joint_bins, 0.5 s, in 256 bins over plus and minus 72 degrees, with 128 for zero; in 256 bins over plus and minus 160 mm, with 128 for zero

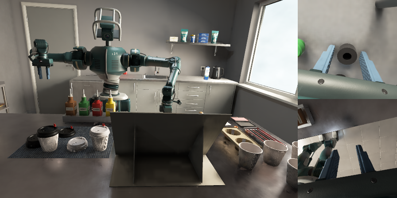R joints 115 95 -94 131 -77 108 38, 278 -379 262, 0 0 -100, 1 -100 0, 36. L joints 94 65 -124 89 93 -60 113, 445 422 25, 0 0 -100, 100 1 0, 52. Torso joints 506. Base. Camera 1460 233 467, -96 7 -27, 6 100 5

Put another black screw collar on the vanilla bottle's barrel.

128 128 128 128 128 128 128 83 128 128 128 128 128 127 128 0 128 128 128 128
